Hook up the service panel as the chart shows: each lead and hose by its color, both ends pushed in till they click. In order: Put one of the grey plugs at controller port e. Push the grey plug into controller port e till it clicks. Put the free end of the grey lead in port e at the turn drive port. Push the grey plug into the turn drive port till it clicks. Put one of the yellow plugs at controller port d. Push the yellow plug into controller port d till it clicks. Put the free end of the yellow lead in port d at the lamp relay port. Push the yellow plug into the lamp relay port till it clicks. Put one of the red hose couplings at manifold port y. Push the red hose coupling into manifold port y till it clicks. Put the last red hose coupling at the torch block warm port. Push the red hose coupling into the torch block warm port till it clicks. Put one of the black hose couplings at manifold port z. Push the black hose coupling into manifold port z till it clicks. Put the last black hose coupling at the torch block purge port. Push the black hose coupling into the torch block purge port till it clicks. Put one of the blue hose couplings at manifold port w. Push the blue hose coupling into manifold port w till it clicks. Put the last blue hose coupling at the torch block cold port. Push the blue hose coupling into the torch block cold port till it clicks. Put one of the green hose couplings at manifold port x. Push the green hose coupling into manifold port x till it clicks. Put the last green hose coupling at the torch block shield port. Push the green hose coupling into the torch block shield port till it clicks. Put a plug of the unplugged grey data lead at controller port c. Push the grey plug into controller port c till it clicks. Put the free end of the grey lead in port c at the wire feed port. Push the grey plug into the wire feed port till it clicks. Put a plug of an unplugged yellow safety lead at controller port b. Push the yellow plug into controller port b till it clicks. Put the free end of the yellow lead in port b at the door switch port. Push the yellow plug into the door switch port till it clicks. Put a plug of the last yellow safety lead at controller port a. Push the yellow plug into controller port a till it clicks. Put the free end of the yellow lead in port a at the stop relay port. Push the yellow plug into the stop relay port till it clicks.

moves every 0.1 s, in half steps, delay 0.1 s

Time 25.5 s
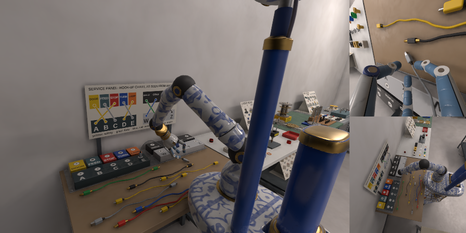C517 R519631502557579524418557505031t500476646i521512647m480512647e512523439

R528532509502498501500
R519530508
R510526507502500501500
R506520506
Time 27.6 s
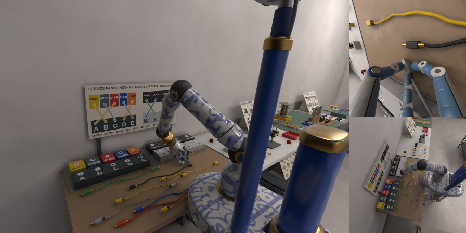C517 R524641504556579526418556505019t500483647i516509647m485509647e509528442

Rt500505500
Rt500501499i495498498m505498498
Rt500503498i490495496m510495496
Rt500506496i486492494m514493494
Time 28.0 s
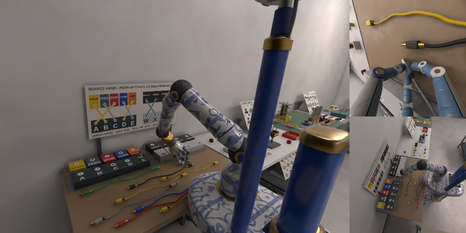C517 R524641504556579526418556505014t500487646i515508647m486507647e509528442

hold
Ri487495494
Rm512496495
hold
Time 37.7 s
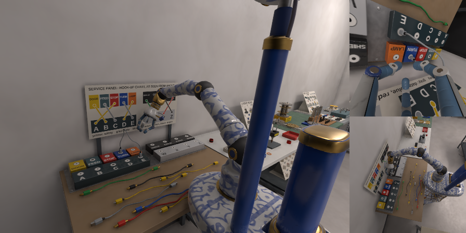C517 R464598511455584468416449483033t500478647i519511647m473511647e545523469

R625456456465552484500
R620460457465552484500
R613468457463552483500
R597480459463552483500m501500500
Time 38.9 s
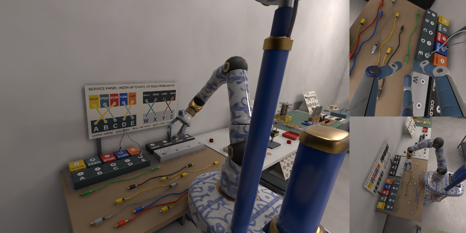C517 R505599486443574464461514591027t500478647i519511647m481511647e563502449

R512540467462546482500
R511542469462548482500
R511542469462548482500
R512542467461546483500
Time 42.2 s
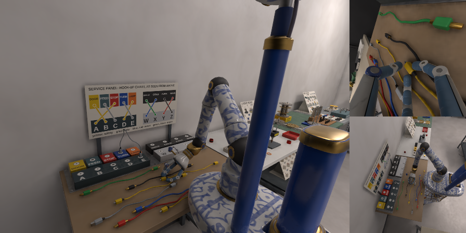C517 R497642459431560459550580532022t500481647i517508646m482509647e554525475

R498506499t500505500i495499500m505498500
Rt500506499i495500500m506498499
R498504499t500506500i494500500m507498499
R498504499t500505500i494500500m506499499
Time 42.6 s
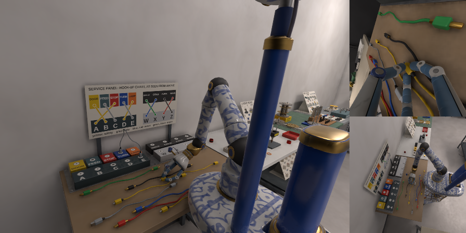C517 R497643459431560459550580532012t500489646i514505647m486506647e554526475

Rt500505500i499503500m502501499
Rt500505500
Rt500502499i494500498m506499498
Rt500506496i488497495m511496495
Rt500510494i483494492m517493492
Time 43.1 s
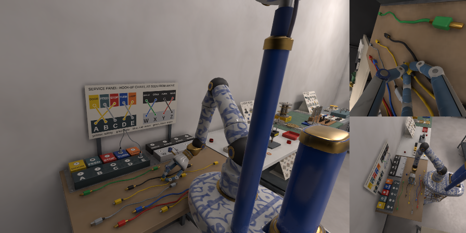C517 R497643459431559459550580532008t500492647i513504647m486505647e554526475

Rt500511494i482493491m518492491
R500502500
hold
R500496500501500498500
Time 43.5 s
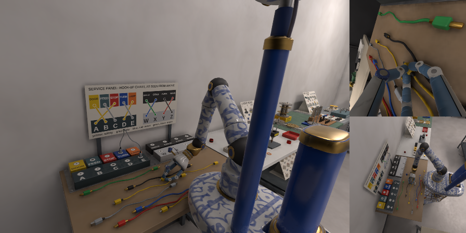C517 R497643459431559459550580532006t500493646i513503646m487504647e554526475

R502486501
R498470499505500496500
R494452498509500489500
R471446490517498482500
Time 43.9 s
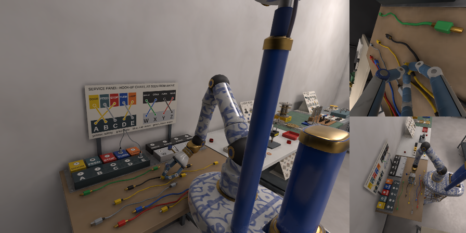C517 R496637459433564462554577535006t500494646i513503647m487505647e554518468

R441448477525496473500
R414454467529496467500
R400460459533496462500
R395464459534496463500
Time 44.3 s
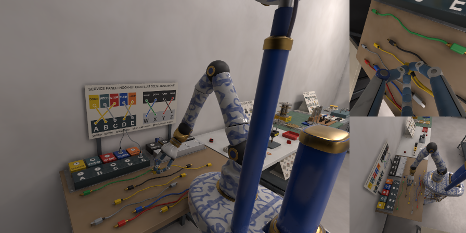C517 R480628453453584475568553550005t500495645i513503647m487505647e542504445

R395466463533496465500
R395466466533496465500e424506398
R401472489534494460500e416528417
R408478523538494453500e397554427
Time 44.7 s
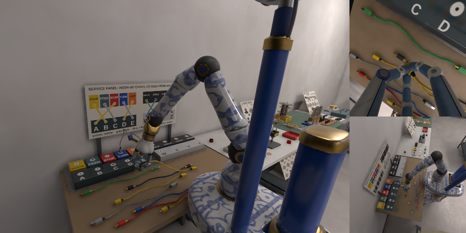C517 R459621447479598495576520562005t500495645i513503647m487505647e526505423

R420484562543494450500e387580446
R432490594544494448500e384606476
R444498609540494447500e390630503
R451506606538494451500
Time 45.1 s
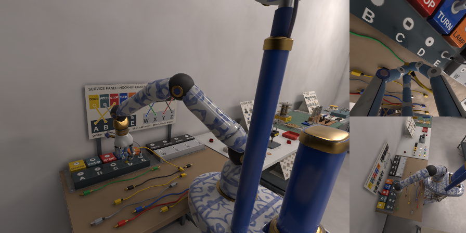C517 R444617465516596524571472565005t500495645i513504647m487505647e502527418

R467520586531496458500
R484534559523496470500
R500536536512498482500
R507530519507500490500
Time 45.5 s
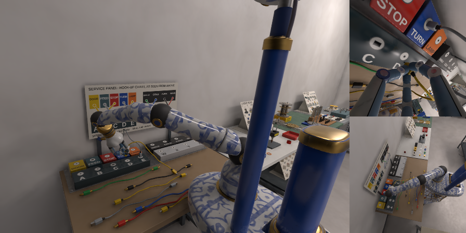C517 R439622479536585540560447560005t500495645i513503647m487505647e490553423

R506518509
R503508502
hold
hold
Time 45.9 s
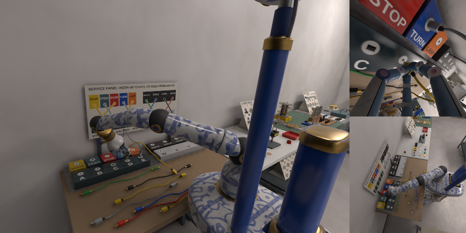C517 R440624480538583541559445559005t500495645i513503647m487505647e490555424

R503506502502498497500
R503512502504498493500
R502514501
R503514499
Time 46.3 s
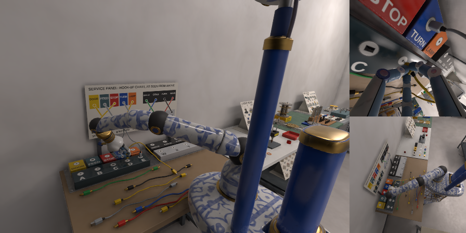C517 R440626480540581543557442558005t500495645i513503647m487505647e489558423

R503514499
R500514500
R500512500
R502510501
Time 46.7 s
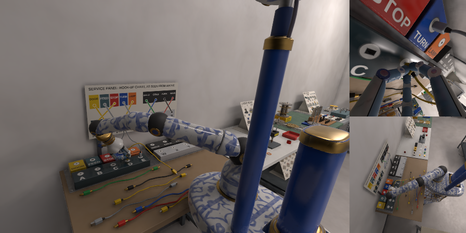C517 R440628480539581543557442558005t500495645i513504647m487505647e489559423

hold
hold
R502502501t500503498i491496496m509496496
R502498501t500499500i499500500m501500500
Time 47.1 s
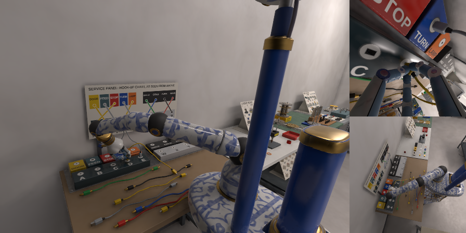C517 R440628480540581543557442558005t500495645i513504647m487505647e489558423

Ri501501500m499500500
R501500503497502501500t500499500i501501500m499501500
R502496504490502508500t500498499i501501499m499501499
R504490505483500515500t500497500i502501499m498501499
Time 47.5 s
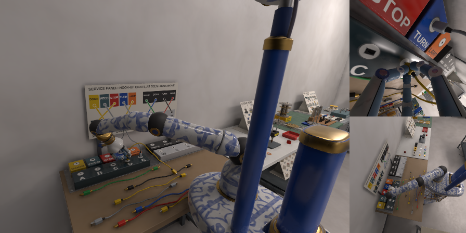C517 R440628480538583540559445559010t500493645i515505647m485507648e489557424

R507486504479500520500t500490501i505505500m495504499
R506486506477502521500t500490501m496504499
R506484509477502521500t500492501i501503500m499502500
R508486510477500521500i499501500m502500500
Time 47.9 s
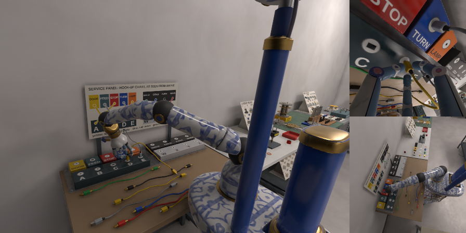C517 R441625481525593525566464566023t500483646i519509647m481510647e494544429

R507490504485500512500
R502496501495502504500i499500500
Rt500499500
hold
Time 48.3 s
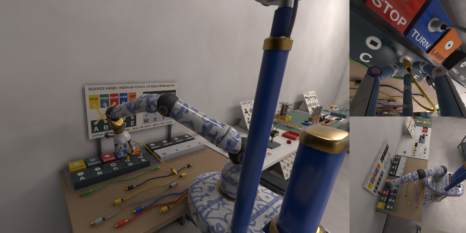C517 R442624482520596519568472568022t500481646i517510647m483509647e497540431

Rt500502500i497499500m503499500
Rt500504500i495498500m504498500
Rt500504500i495497500m505498500
Rt500504500i495497500m505497500
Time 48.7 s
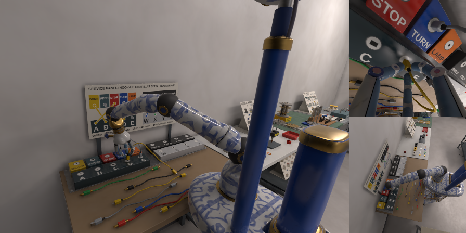C517 R442624482520596519568472568015t500484646i513508647m487508647e497540431

Rt500504501i495497500m505497500
Rt500504501i495497500m505497500
Rt500505500i495497500m501499500
Rt500506499i499499499
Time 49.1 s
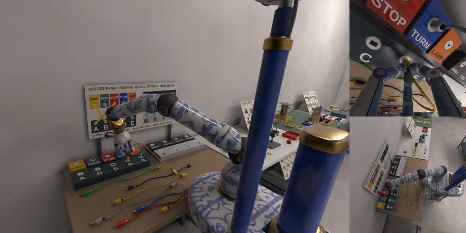C517 R442624482520596519568472568007t500489647i510506648m490506648e497540431

Rt500504498i494496497m506497497
Rt500509495i486492492m514492492
R502500501t500514492i479488487m521488487
Rt500515491i477487484m522488485
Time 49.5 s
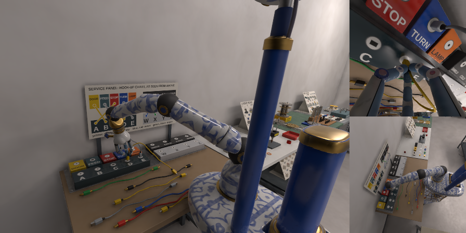C517 R442624482520596519568472568002t500494645i510505648m491504647e497540431

Rt500512493
R500508500
R498514499
R498522496
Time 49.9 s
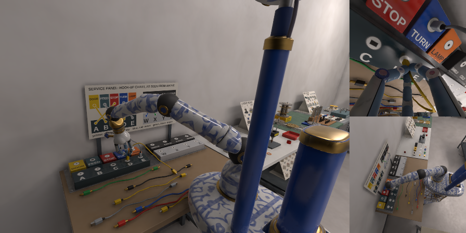C517 R442624482520596519568472568002t500494645i510505648m491504647e497540431

R498526496
R495524497
R495520497t500509495i481489487m518490489
R496522495t500505497i486492491m513493493
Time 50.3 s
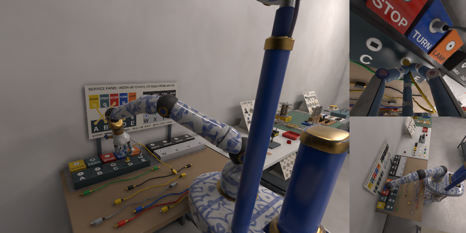C517 R441626481520596520568472568002t500495645i510506648m491505647e496542431

R496524495t500502499i489494494m509495496
R496522495
hold
hold
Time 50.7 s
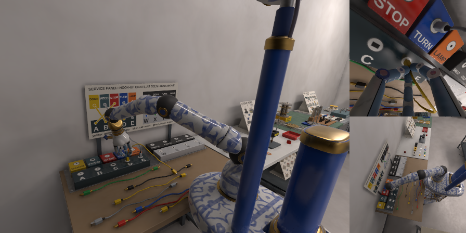C517 R441626481520596520568471568003t500495644i511507649m492507646e496542431

R497512498i489492494
R497504498t500496501i493495496m504496498
R497502498t500488502i502500497m495501499
Rt500483502i509504498m489505500
R499500497t500486502i510505499m489506500
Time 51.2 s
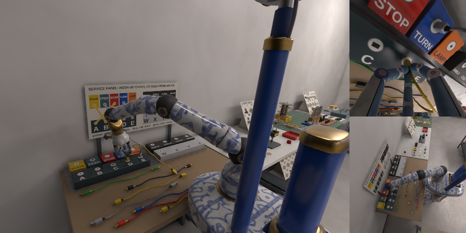C517 R441626481520596519568472568010t500488646i512507647m489507646e496542431

R499494497t500492500i508504500
R494482494498496499500t500497500i503502500m496502500
R491470489497492498500m499500500
R493456481493486496500
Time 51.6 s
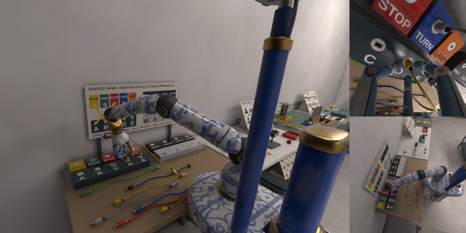C517 R440623479520596519566472570031t500477647i520512646m480512647e496541430

R504450476490478493500
R531462475485464490500
R560480478480452487500
R580492481476446486500
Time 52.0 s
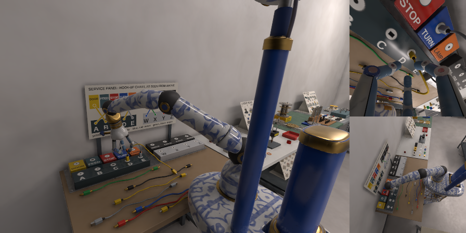C517 R444615474522596515548476585031t500476647i520512646m480512647e501532429

R592502482474444485500
R598506483471442486500
R596506482471442486500
R590506488470440487500
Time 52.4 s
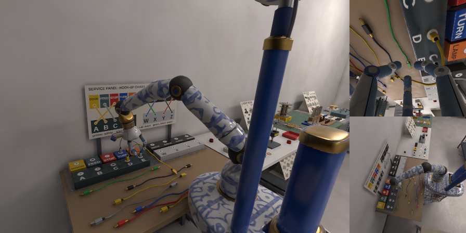C517 R464615470527596507505492599031t500476647i520512646m480512647e512519431

R584506493469440489500
R572506504469442492500
R562506512468442493500
R558508517467442492500
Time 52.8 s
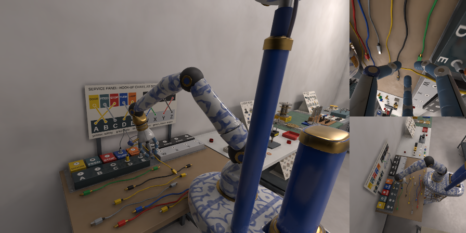C517 R481617469532595499461514591031t500476647i520512646m480512647e520513436

R553508521467444495500
R552508520466444497500
R551512517468446498500
R544522513472454498500
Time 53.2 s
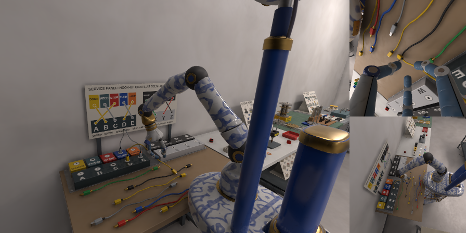C517 R493618473538592491428535560031t500476647i520512646m480512647e525514443

R536532507477464499500
R525534502486476500500
R513528499493488500500
R507514497
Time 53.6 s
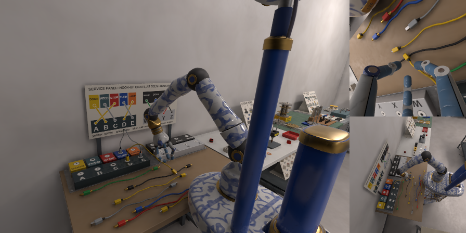C517 R500625474541590487417543536031t500476647i520512646m480512647e525516448

hold
R502500501500500500500
hold
hold
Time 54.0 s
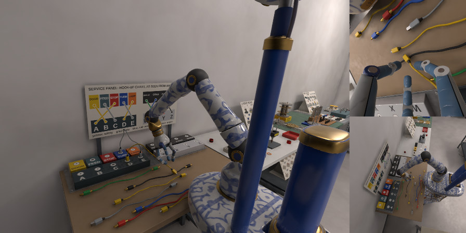C517 R500626474541590486417543535031t500476647i520512646m480512647e525516448

R506506499
R516516498502498501500
R527528496
R532536495502498501500
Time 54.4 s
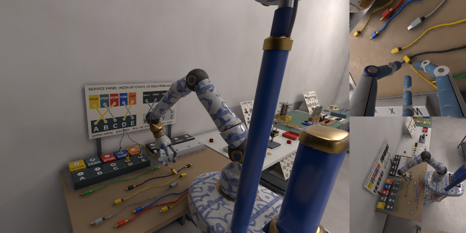C517 R504630473541590487416543534031t500476647i520512646m480512647e525516449

R527538496
R518536498501498498500
R510532499
R504528501
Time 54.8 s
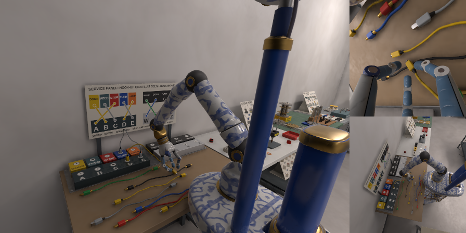C517 R508638473542590488416543533031t500476647i520512646m480512647e524519450

R502520501
R502514501
hold
hold
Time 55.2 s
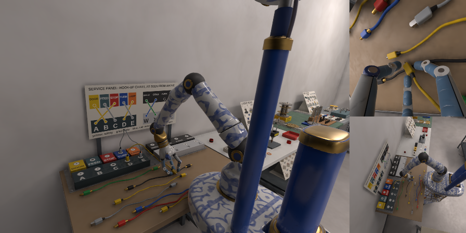C517 R508641473542590488416543533031t500476647i520512646m480512647e523521452

hold
R500500500t500503500i498499500m502499500
Rt500505500i496498500m504498500
Rt500505500m504498500
R500500500t500505500i496498500m504498500
Rt500505500i496498500m504497500
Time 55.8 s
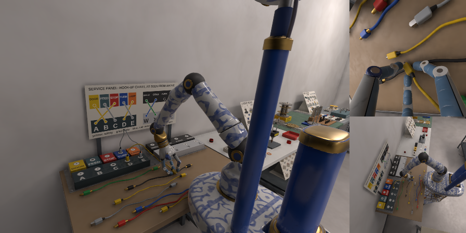C517 R508641473541590488416543533023t500481647i517510646m483510647e523521452

Rt500505500i496498500m504497500
Rt500505500i496497500m505497500
Rt500502499i498499499m503499499
Rt500505497i494496496m507497496
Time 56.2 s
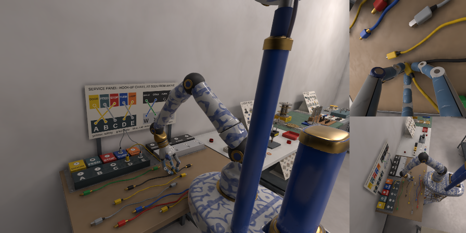C517 R508641473542590488416543533016t500486647i515508647m486508648e523521452

Rt500508496i490494494m510495494
Rt500508496i489495494m510495494
R498500499t500506497
hold
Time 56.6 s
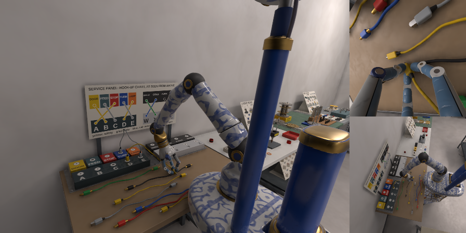C517 R508641473542590488416543533012t500487646i514507646m487507646e523521451

hold
hold
hold
R499490502501498503500t500509495i486494493m513495493
R496478502m513494493
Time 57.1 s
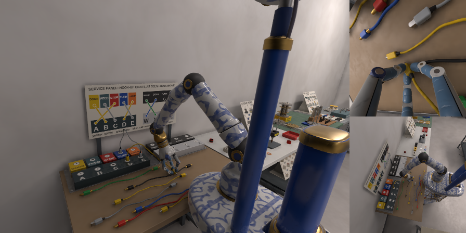C517 R508640473541591489416542533012t500488646i514507646m488507646e523520451

R491464506500498507500i485493492
R479456517499498512500m514494493
R458454534501494520500
R436458553503492528500
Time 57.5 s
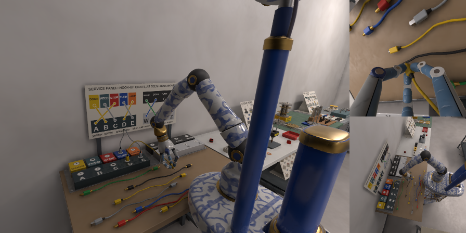C517 R502632477533594490411534531011t500488645i514507646m488507646e528515450

R418462568501490534500
R410468577503488538500
R405472581505488539500
R402474579507488540500
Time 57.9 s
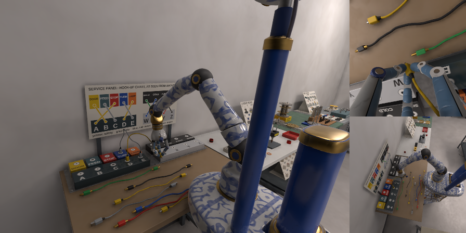C517 R482624493507600494403508523011t500488645i514507646m488507646e531517455

R399478572508488542500i484494492m514494492
R393482566508488542500
R390490561508488542500
R394498554511488541500
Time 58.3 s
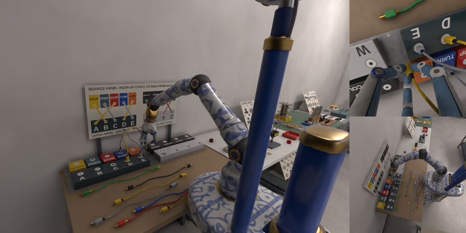C517 R459620508479598499403479514011t500488645i513507646m488507646e530526464

R415510542510492536500
R440520529508494527500
R466524516505496518500
R485522504503498509500
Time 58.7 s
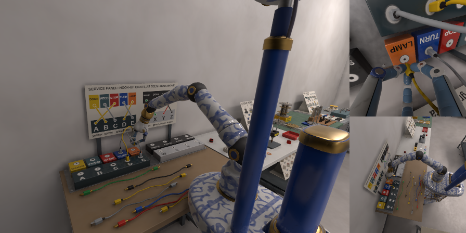C517 R445624515461592502408461507011t500488645i514507646m488507646e529534469

R497512501
hold
Rt500508496i484495492m515495492
hold
R501502498499500502500
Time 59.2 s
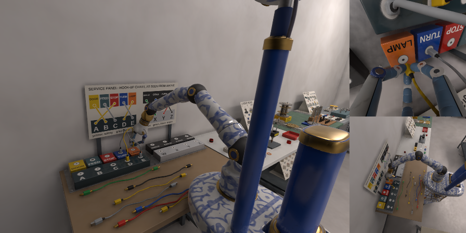C517 R444625515459591503409459507011t500488645i513507646m488507646e529534470

R503508499499500504500
R502514501499500504500
R502516501499500504500
R500516500t500506497i483495491
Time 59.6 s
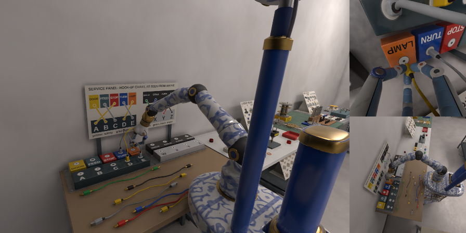C517 R444627515457590502410457507010t500490645i513507646m488507646e530535471

R500516500
R500514500
R500512500t500505498i484495492m516495491
hold
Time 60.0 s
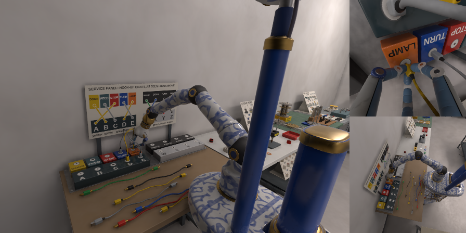C517 R444630516456590502411456507010t500490644i513509645m487507646e530536472

hold
hold
R498502499t500502499i491497496m509497496
R498498499499500497500t500501500i499500500m501500500
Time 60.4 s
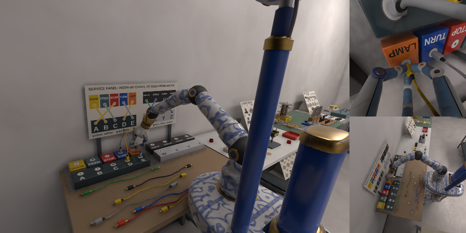C517 R445630516456590502411456507011t500490644i513509646m487507646e530536472

R498492499499500494500t500499500i501500500m499500500
R497484498499500490500t500498500i501501500m499501500
R496476499501500488500i501501499m499501499
R496476499501500488500t500498500
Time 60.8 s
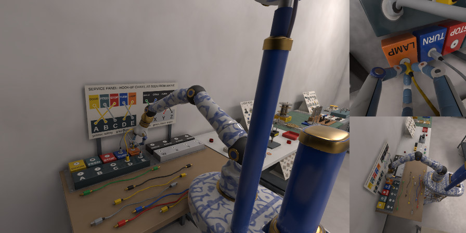C517 R444627515462592502408462507015t500488645i515510646m485508646e527536470

R498486499
Rt500497500
R500498500501500498500t500496501i500500501m499501501
Rt500496501i501500501
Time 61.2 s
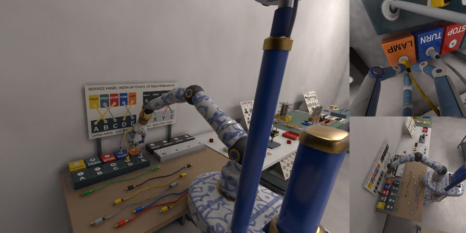C517 R444625515465594502407465507018t500485645i515510645m485509646e526536469

Rt500497501
Rt500498501
Rt500503501i497497500m504498500
R500500500
Rt500505500i497498500m504497500
